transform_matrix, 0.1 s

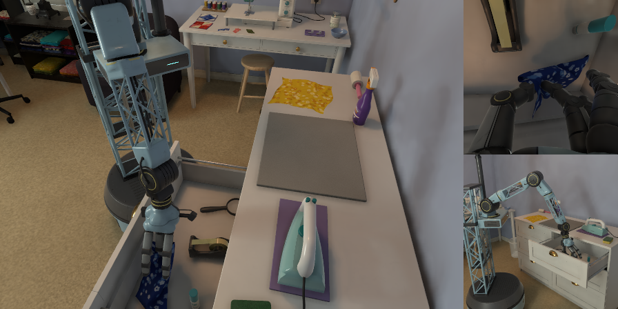R 770 -191 108, 18 -15 -97, 74 -63 24, 0, tips 0 -12 177, 30 94 176, 0 10 180, -30 95 176. Camera 1306 -297 978, -62 41 -68, 54 84 1
matrix: 0.645 0.741 0.185 0.770 0.764 -0.626 -0.154 -0.191 0.002 0.240 -0.971 0.108; gripper: 0.000; thumb: 0.000 -0.012 0.177; index: 0.030 0.094 0.176; middle: 0.000 0.010 0.180; ring: -0.030 0.095 0.176

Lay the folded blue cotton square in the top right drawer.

matrix: 0.645 0.733 0.216 0.750 0.764 -0.618 -0.184 -0.176 -0.001 0.284 -0.959 0.085; thumb: 0.000 0.000 0.171; middle: 0.000 -0.011 0.171
